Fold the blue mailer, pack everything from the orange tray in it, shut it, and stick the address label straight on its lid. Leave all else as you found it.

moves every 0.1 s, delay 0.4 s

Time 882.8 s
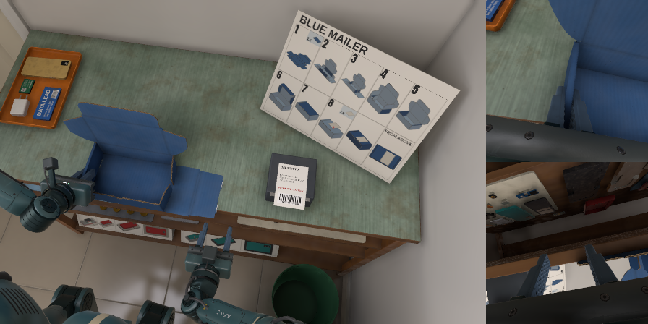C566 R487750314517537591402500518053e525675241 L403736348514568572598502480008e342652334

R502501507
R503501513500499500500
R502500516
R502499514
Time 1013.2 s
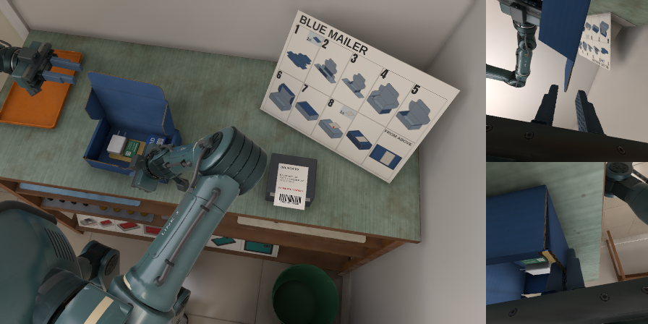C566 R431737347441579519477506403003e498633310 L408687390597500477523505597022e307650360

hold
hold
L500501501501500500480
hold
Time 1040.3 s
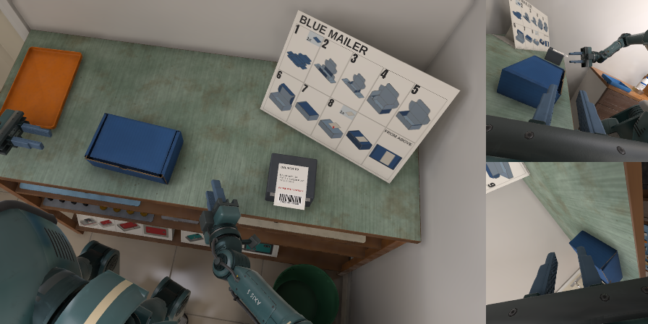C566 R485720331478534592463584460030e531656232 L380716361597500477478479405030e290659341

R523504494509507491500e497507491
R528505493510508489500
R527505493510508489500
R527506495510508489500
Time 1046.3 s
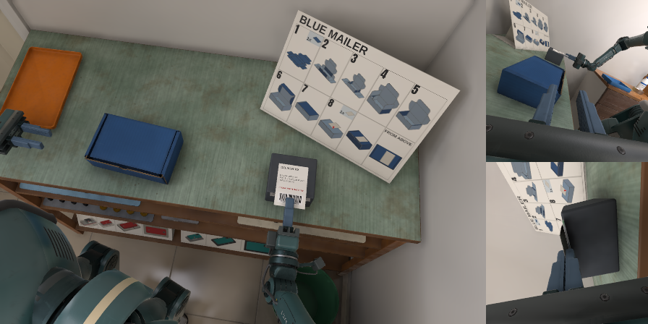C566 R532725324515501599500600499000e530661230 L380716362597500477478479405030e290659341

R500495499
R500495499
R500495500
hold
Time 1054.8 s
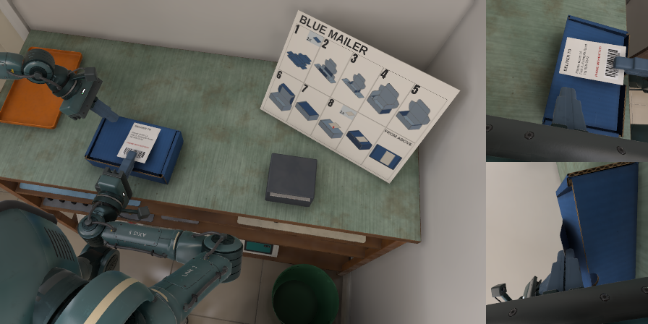C566 R433725356525519595495598481000e491704286 L420721379555582485474500403000e320654368

L508500498
L517500495
L521500494
L520501494
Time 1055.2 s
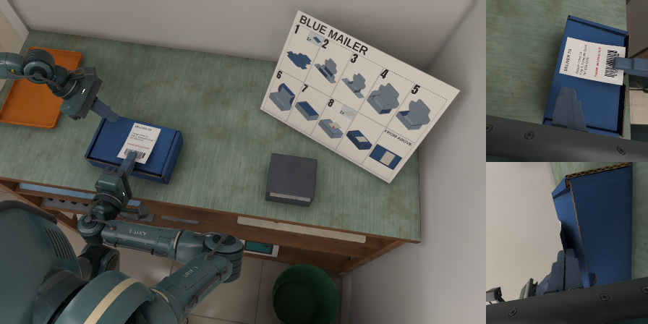C566 R433726356525523594495597478000e492704286 L420721379555582485474500403000e320654368

R499500500 L519501494
L519501495
L518502495
L517503494
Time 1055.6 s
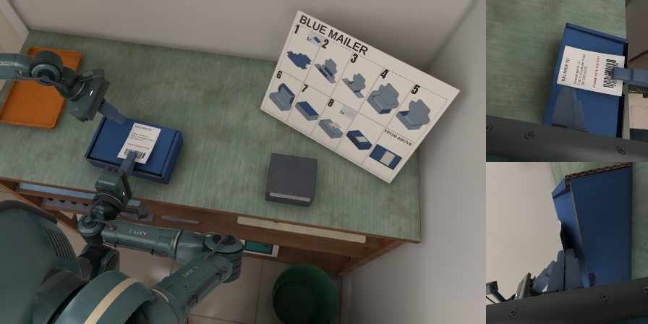C566 R433726356525523594495597478000e492704286 L427721377555582485474500403000e327655371

L516508495
L513511496
L507508498
L502502500501500500500
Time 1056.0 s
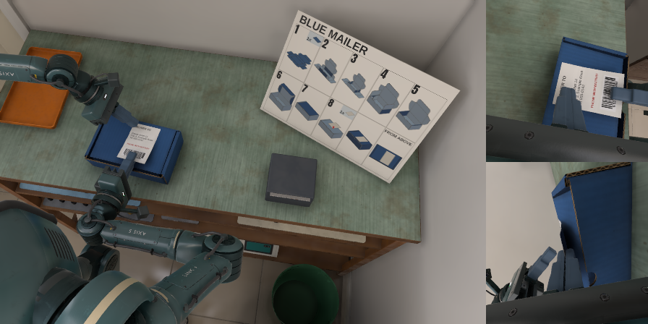C566 R433726356525523594495597478000e491704286 L435722375555582485474500403000e334655373

hold
hold
L501500500
L500501500
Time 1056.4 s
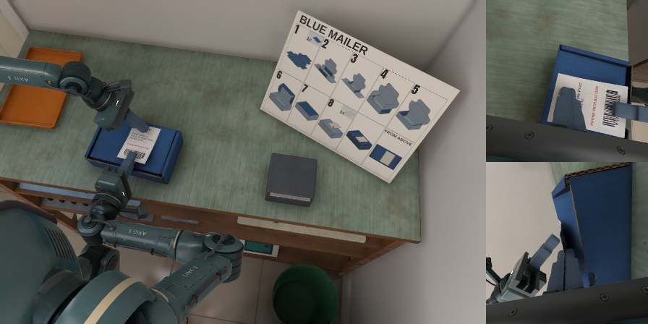C566 R433726356525523594495597478000e491704286 L439725373555582485474500403000e338657374

L500503499
L500504500
L500503500
L500503500
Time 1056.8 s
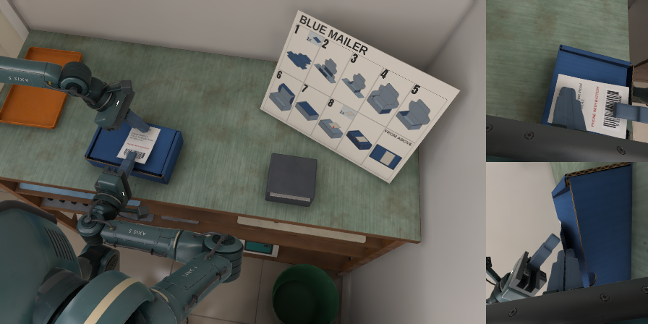C566 R433726356525523594495597478000e491704286 L440725373555582485474500403000e338657374

L500504500
L500503500
L500503500
L500503500
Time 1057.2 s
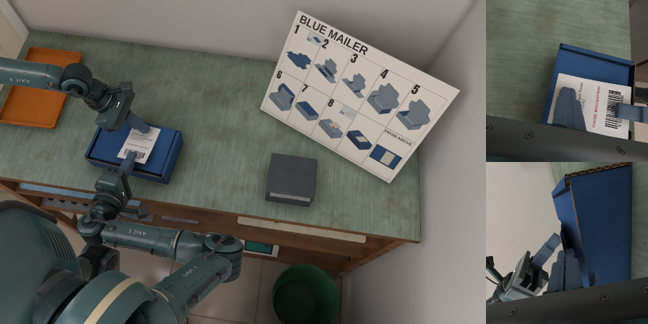C566 R433726356525523594495597478000e491704286 L440727373555582485474500403000e338658374

L500504500
L500506500
L500507500
L500500500
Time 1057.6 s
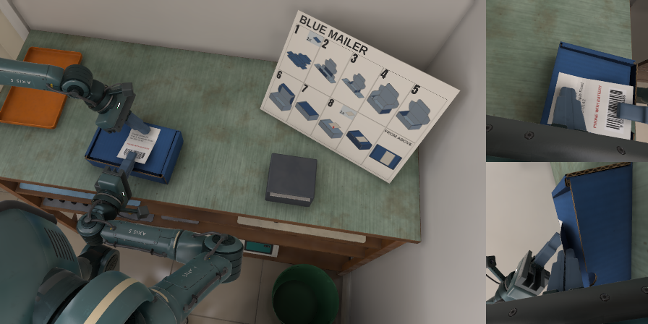C566 R433726356525523594495597478000e491704286 L440727373555582485474500403000e339658374

hold
hold
hold
hold
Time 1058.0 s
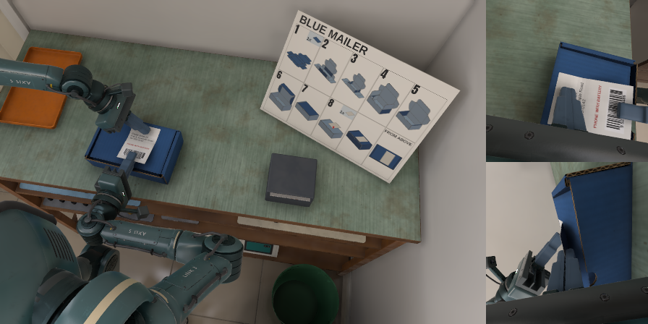C566 R433726356525523594494597478000e491704286 L439727373555582485474500403000e338658374

hold
L500503499
L501504499
L500505499
hold
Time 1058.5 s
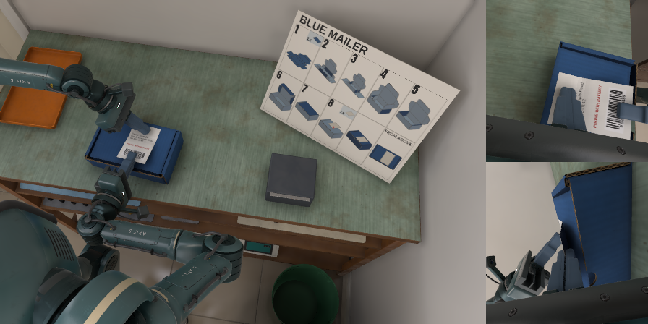C566 R433726356525523594495597478000e491704286 L440727373555582485474500403000e339658374

hold
R500500500500500500514
R500500500500500500508
hold
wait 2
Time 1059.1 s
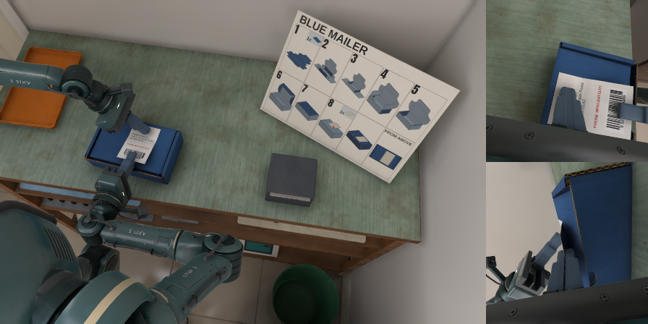C566 R433726356525523594494597478000e491704286 L440727373556582486474501403000e338658374

hold
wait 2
R500500499
R499499496
R499499493
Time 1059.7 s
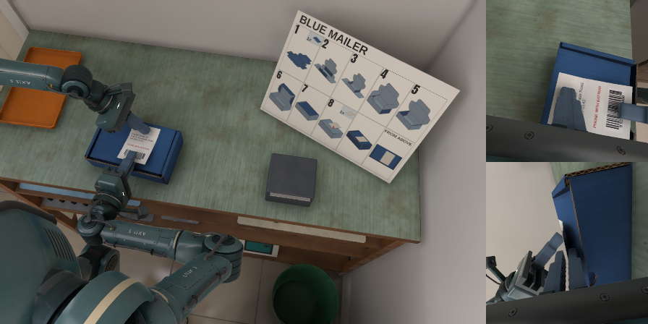C566 R433726356525523594495597478006e491704286 L440727373556582486474501403000e338658374

R499499493
R498499494
R498499494
R498498494
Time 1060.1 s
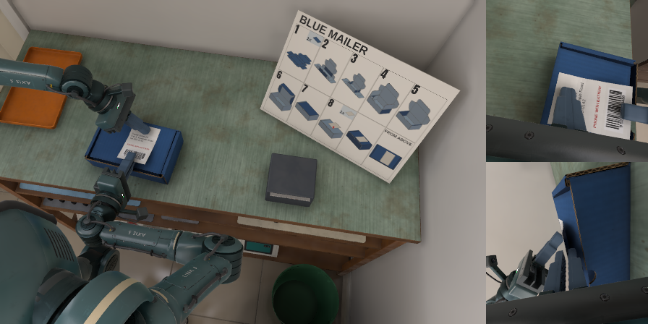C566 R432726354525523594494597478006e491704285 L440727373556582486474501403000e338658374

R499498494
R499498494
R499499493
R499499493
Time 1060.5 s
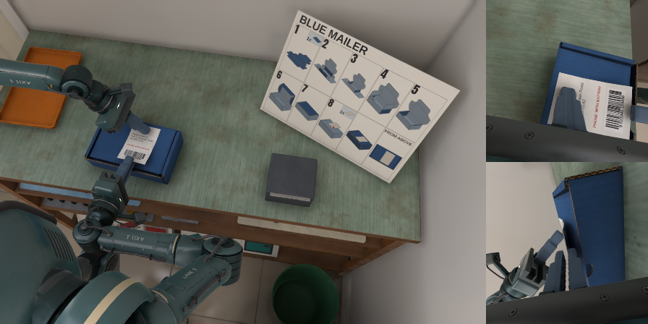C566 R432725351525523594495597478006e491705284 L440727373556582486474501403000e338658374

R498499494
R498499494
R498498494
R499499495
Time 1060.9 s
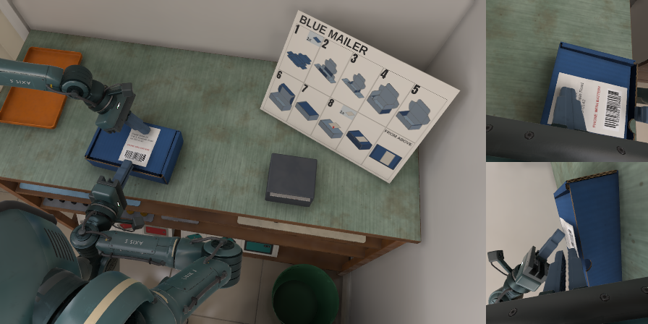C566 R431724348525523594494597478006e491706283 L440727373556582486474501403000e338658374

hold
R500500500
hold
hold
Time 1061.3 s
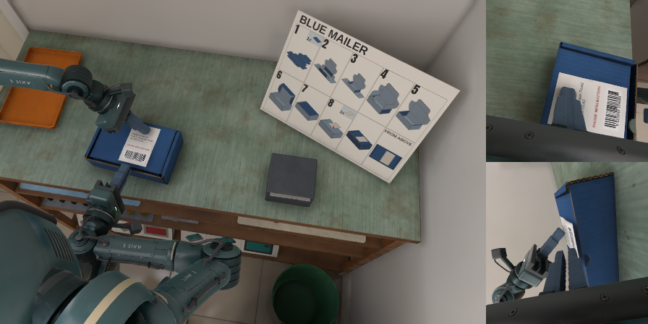C566 R430723345525523594495597478006e491707282 L440727373556582486474501403000e338658374

L500499498
L499494496
L498492492
L496494488
L496498487
L497500487
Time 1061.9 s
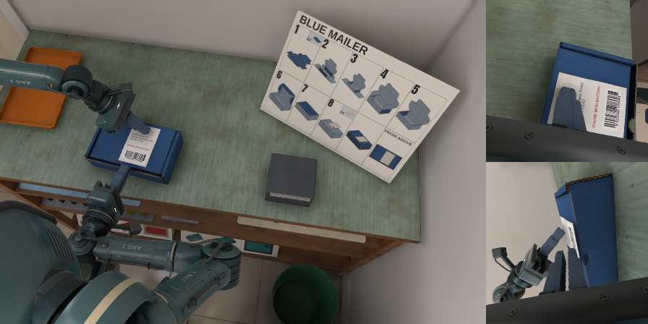C566 R430724345525523594494597478006e491707282 L440727373555582485474500403000e338658374

L497502487
L496504488
L497505493
L500506497
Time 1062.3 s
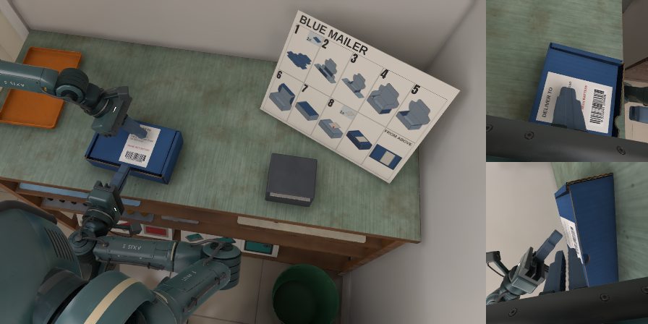C566 R430723345525523594494597478006e491707282 L438725368555582485474500403000e336657373

L500506500
L500506500
L500505499
L500505499
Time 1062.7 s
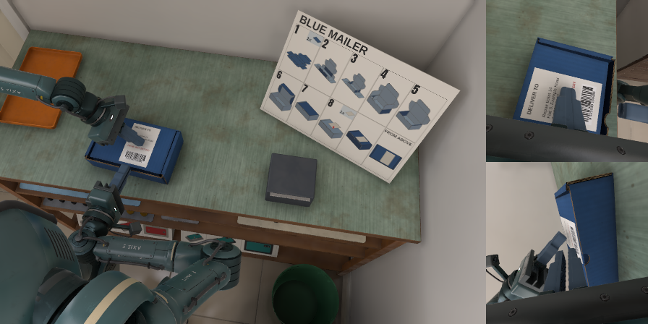C566 R430723345525523594495597478006e491707282 L437726364555582486474500403000e336657373

hold
hold
L500506499
hold
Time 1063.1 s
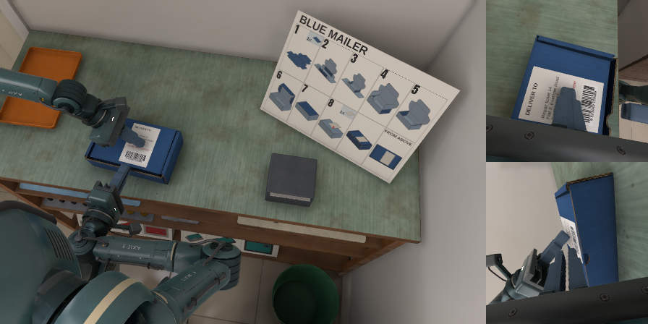C566 R430723345525523594495597478006e491707282 L437728364556582486474501403000e336658373

hold
L499500498
L499495496
L498493493
L497493490
L496497487e499495500
L496500487
L497503487
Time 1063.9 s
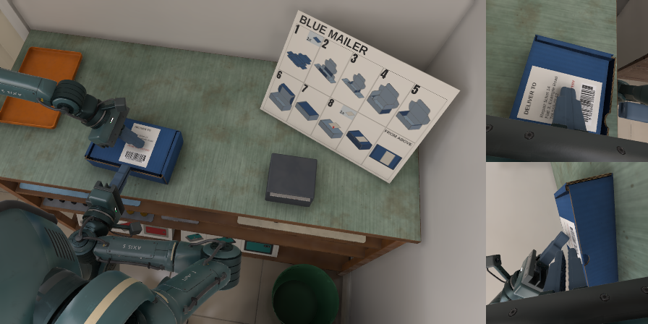C566 R430724345525523594494597478006e491707282 L437726362555582485474500403000e335657373

L497504488
L498505493
L499506497
L500506500
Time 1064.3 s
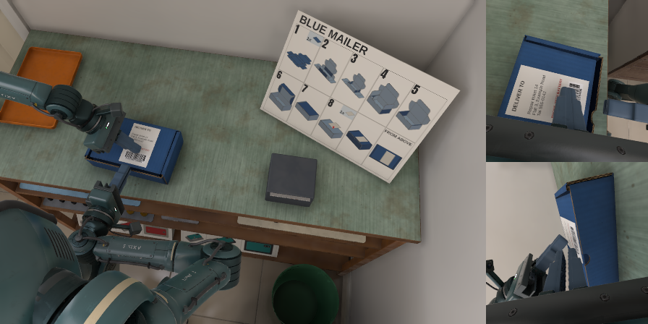C566 R430723345525523594494597478006e491707282 L435725357555582486474500403000e334656373

L500505501
L500504501
L500505501
L500506501
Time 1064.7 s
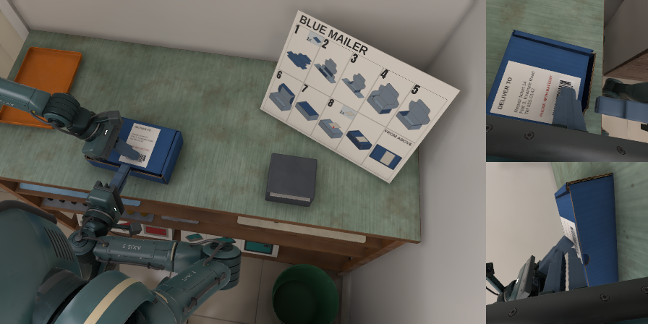C566 R430723345525523594494597478006e491707282 L434728354555582485474500403000e334658373

hold
hold
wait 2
L496492503
L491479507500500501514
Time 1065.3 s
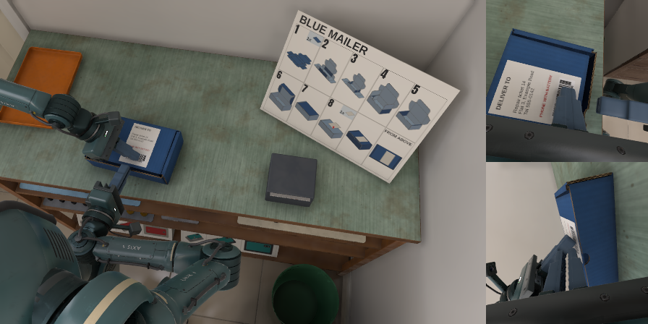C566 R430723345525523594495597478006e491707282 L434728354556582485474500403000e334658373

L486473510500500499509
L481477513499500498517
L478481516499500497500
L477483517499500497518
L476486516499500497500
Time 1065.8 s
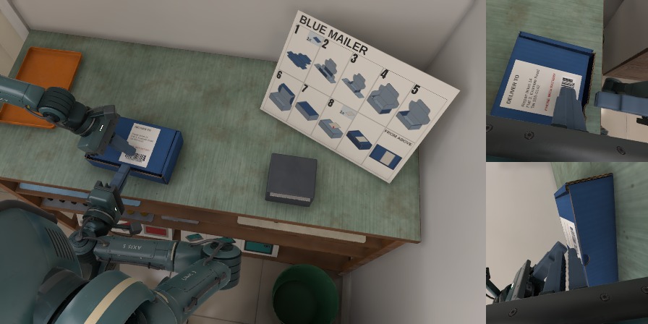C566 R430723345525523594494597478006e491707282 L431721357556582485474500403007e329654371

L476489517499500496512
L476490517499500496500
L475491518499501497513
L474491518499501497500
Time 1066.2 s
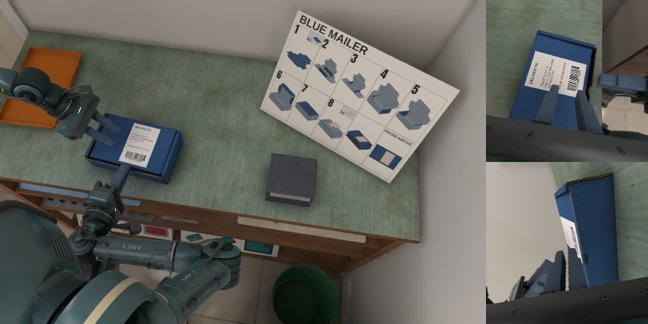C566 R430723345525523594494597478006e491707282 L421713364559579484474500403027e316652366

L474491519499500497513
L474493519499500497500
L475494520499500497512
L474494520499500497500
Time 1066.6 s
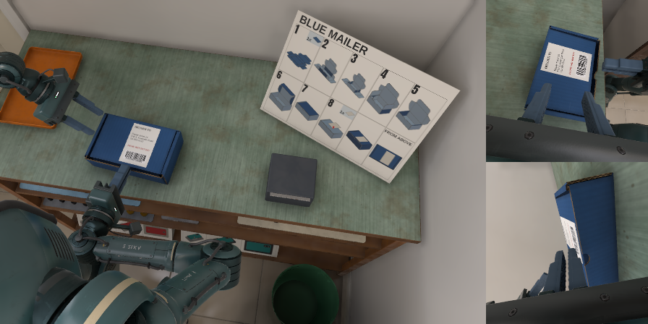C566 R430723345525523594494597478006e491707282 L409709372564575483474500403049e305652359

L475495519
L485497512500500499500
L495499504
hold
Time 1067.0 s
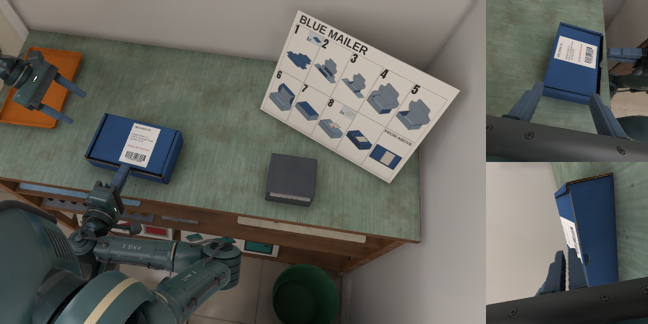C566 R430723345525523594494597478006e491707282 L398706380567572482474500403070e298651352

hold
R507490497500500500505
R515481495500500500513e517490500
R522480495 Le500497501
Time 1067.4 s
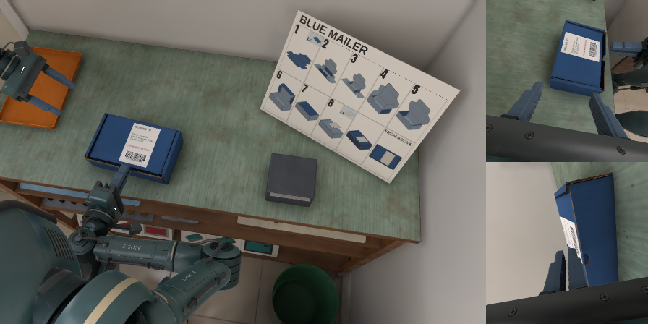C566 R430723345525523594494597478006e491707282 L394705383568571482474500403070e297651351

R524483495500500500508
R526487496
R528491497500500500509
R530492498
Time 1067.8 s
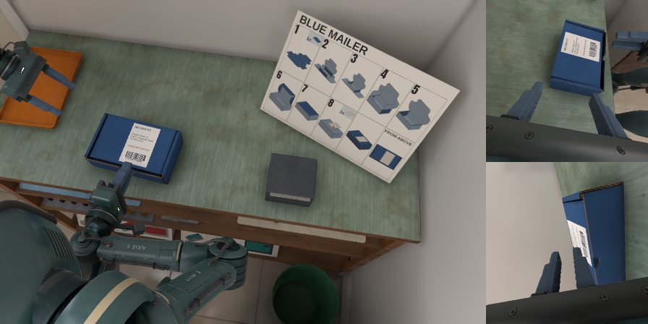C566 R436717344525523594494597478019e497703282 L394705383568571482474500403070e297651351

R530492498500500500509e526481485
R530493498
R531495498500500500508
R530495498
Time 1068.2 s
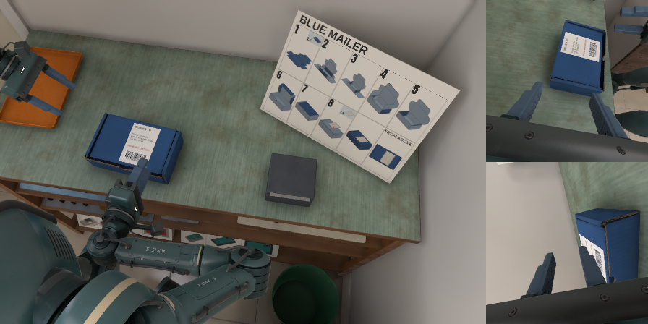C566 R448713342524523594494597478036e508697276 L394705383568571482474500403070e297650351

R529495498501500500509
R529495498e518477479
R530495498500500500509
R530495498
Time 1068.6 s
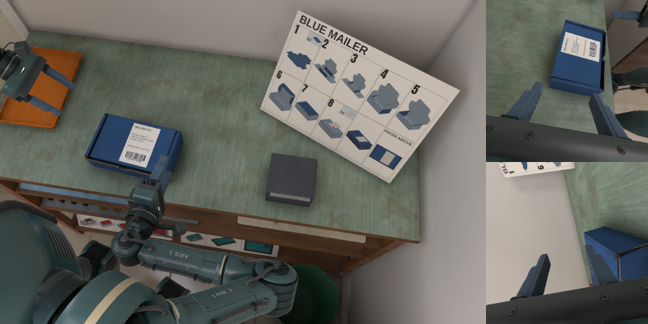C566 R461710341524523594494597477053e519688267 L394705383568571482474500403070e297650351

R528495498
R517496499
hold
R500500500
